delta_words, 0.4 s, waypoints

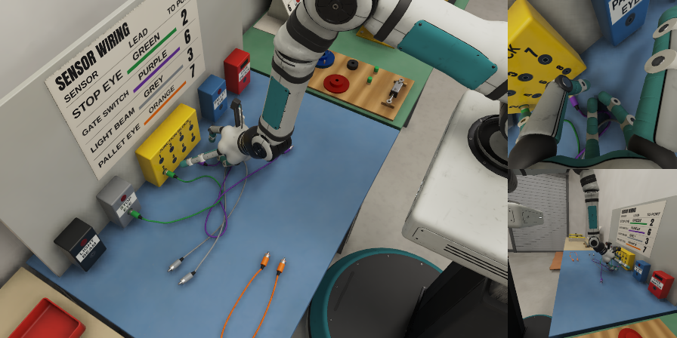R -104 916 725, -55 67 50, 58 74 -35, 21, tips 0 -19 146, 112 -36 130, 11 15 146, -11 15 146, -112 -36 130. Base. Camera 958, -1 82 58, 100 1 0

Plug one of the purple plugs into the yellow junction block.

R right 10 down 14 away 17 cw 3 open 1t500499500i500500500m500501500r500501500l499500499 B500500500
